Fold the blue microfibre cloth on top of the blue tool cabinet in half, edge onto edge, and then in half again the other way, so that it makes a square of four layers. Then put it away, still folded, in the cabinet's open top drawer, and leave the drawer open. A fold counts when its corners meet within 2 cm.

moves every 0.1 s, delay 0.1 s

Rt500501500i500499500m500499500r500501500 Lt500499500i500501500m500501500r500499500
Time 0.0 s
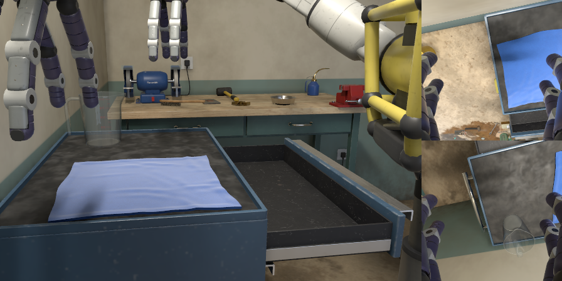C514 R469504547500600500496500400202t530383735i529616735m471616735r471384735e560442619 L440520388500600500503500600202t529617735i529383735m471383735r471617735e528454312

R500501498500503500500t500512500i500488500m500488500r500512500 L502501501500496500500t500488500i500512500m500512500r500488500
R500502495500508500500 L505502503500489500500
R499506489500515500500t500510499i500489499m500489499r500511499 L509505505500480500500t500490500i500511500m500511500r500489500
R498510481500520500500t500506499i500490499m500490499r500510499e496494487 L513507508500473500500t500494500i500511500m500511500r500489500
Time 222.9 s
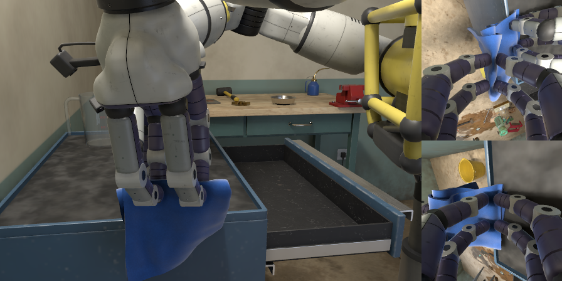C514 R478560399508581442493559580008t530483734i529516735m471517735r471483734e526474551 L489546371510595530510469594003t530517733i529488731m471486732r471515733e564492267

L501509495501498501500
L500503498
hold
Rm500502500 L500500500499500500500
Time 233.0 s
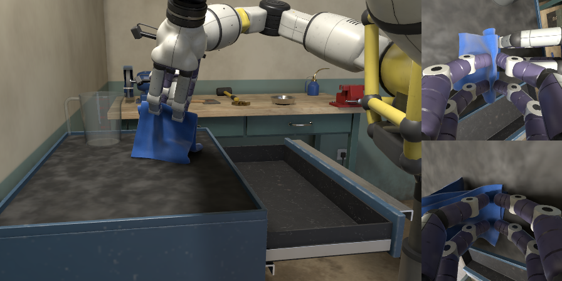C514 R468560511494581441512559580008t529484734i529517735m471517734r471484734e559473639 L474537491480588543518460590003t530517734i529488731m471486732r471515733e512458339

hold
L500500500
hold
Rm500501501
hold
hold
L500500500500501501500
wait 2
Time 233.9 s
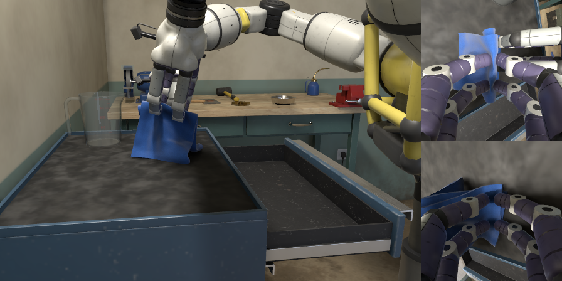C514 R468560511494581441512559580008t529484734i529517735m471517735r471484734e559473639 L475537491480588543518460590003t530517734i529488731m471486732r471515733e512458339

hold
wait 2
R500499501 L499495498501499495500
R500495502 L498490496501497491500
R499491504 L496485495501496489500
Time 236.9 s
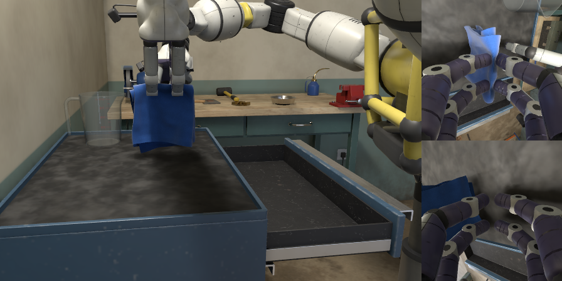C514 R469550518494581441512559580008t529484734i529517734m471517734r471483734e564470643 L471523486493589546486454588003t529517734i529488731m471486732r471515733e514456336

hold
hold
hold
hold
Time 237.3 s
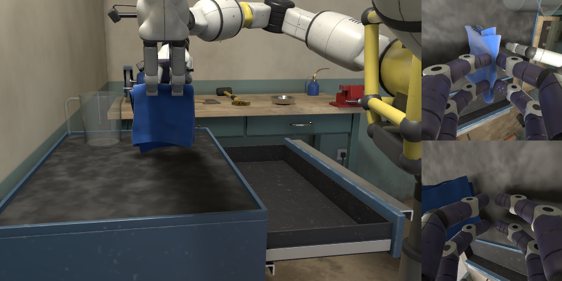C514 R469550518494581441512559580008t529484734i529517734m471517734r471483734e564470643 L471523486493589546486454588003t529517734i529488731m471486732r471515733e514456336

hold
hold
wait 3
R501497497 L497506491
R501495493 L495512482
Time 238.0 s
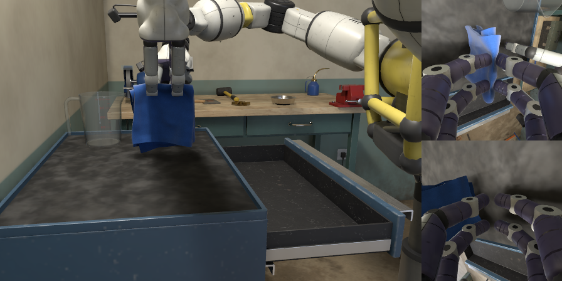C514 R469550518494581441512559580008t529484734i529517734m471517734r471483734e564470643 L471523486493589546486454588003t529517734i529488731m471486732r471515733e514457335

R499496487500498499500 L495515475
R497498483500495497500 L495513473
R495500480501492494500e474503474 L495511473
R493501477501490493500e469505467 L496509472
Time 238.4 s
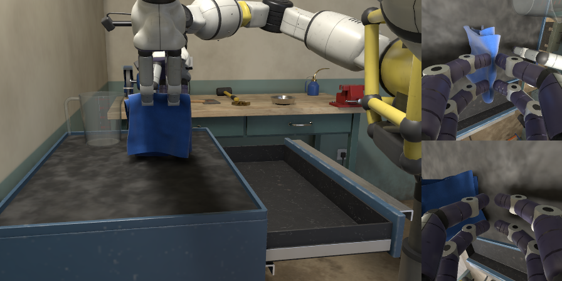C514 R469549512499581441510559580008t529484734i529517734m471517734r471483734e557470636 L469528476492588546486453587003t529517734i529488731m471486732r471515733e516462325

R493501471500490496500e470505466 L496509468
R493501467500492499500e476503469 L497511465
R493500465501495502500 L499510464
R493500463501497504500 L502509463
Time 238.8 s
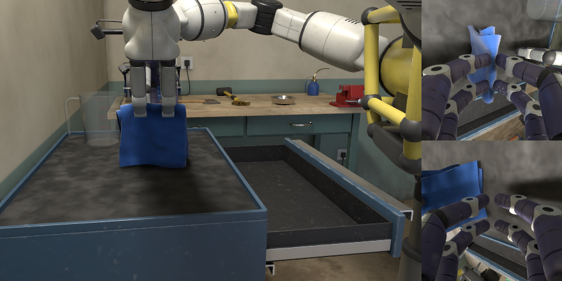C514 R466549500511581442503558581008t529484734i529517734m471517734r471483734e546472623 L468533462492588546486453587003t529517734i529488731m471486732r471515733e520467314

R493501462501497504500 L502509463e516511471
R491502462501497503500 L503509464e517509473
R489503461501497503500 L503509464e518510473
R490504461500498503500 L504510465e517512475
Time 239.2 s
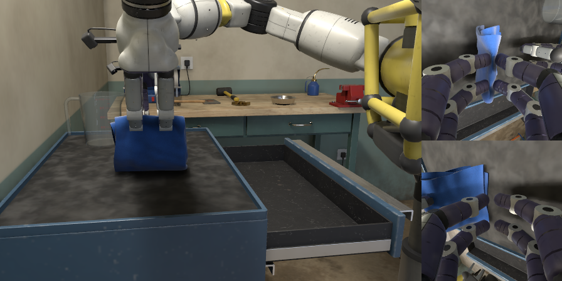C514 R462549484511582444496556583008t529484734i529517734m471517734r471483734e539471609 L469536447492588546486453587003t529517734i529488731m471486732r471515733e528473301

R493505462500499503500 L505510466e517512476
R495505464500500503500 L505510468e517512477
R497505466 L505509471e516511480
R500506468500501502500 L504509474e514511483
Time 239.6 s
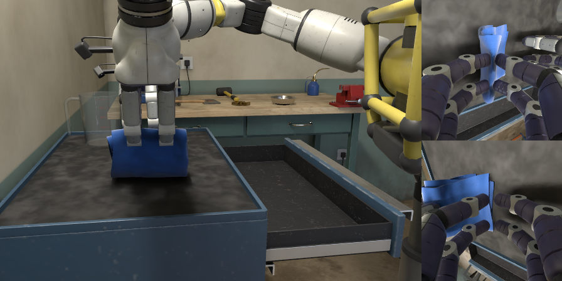C514 R460551468510583445492555583008t529484734i529517734m471517734r471483734e533472597 L471541433492588546486453587003t529517734i529488731m471486732r471515733e536478290

R501507471 L503508477e514509484
R502505474500501502500 L503507479e512507487
R503505478 L503506482e511506489
R502504482 L503505486
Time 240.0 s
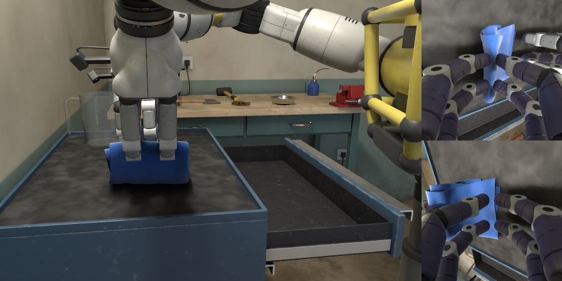C514 R460554456508584446492555583008t529484734i529517734m471517734r471483734e531471589 L472544423493588546486453587003t529517734i529488731m471486732r471515733e541482284

R501503490 L502503492
R500500497
hold
hold
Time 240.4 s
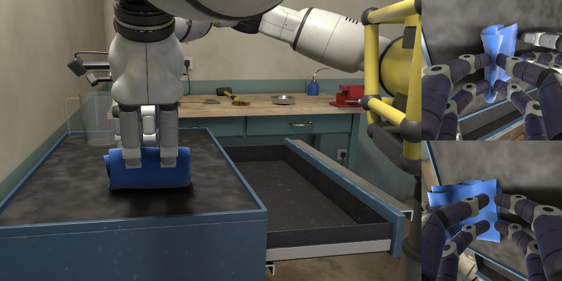C514 R461555453508584446492555583008t529484734i529517734m471517734r471483734e530471587 L473545420493588546486453587003t529517734i529488731m471486732r471515733e543483283

R500500500500500500500
hold
R500500500
hold
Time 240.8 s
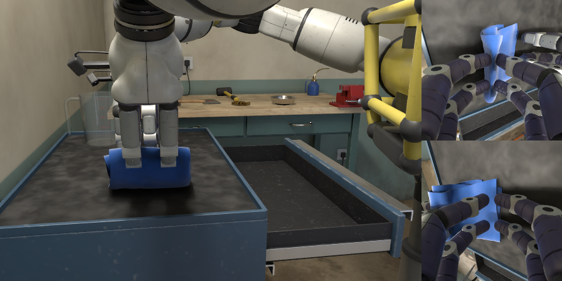C514 R461555453508584446492555583008t529484734i529517734m471517734r471483734e530471587 L473545420493589546486454588003t529517734i529488731m471486732r471515733e542483283

hold
hold
R501502492500499501500
R502504485500499502500e498498490
R503508482500499502500e497499488
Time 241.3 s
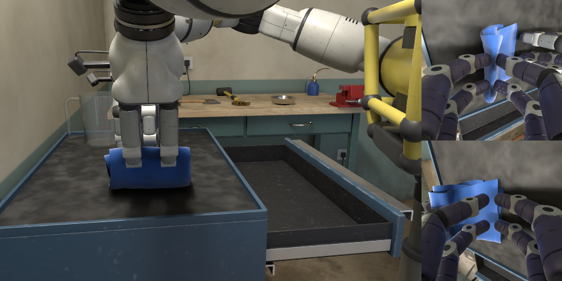C514 R461556450507584446491555583008t529484734i529517734m471517734r471483734e530472585 L473545420493589546486454588003t529517734i529488731m471486732r471515733e542483283

R503510485e497501490
R502511491e498504495
R500509496e498504498
R500505498
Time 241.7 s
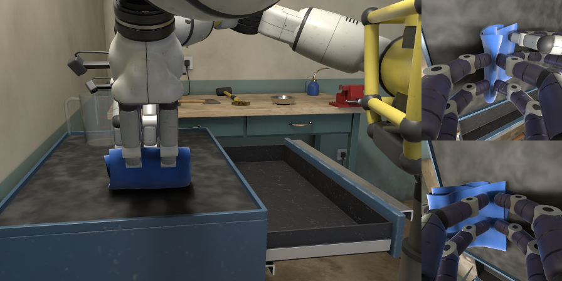C514 R461560445507584446490554583007t529484734i529517734m471517734r471483734e529473582 L473545420493589546486454588003t529517734i529488731m471486732r471515733e542483283

Rm500500501
R501502500
Ri500501501
hold
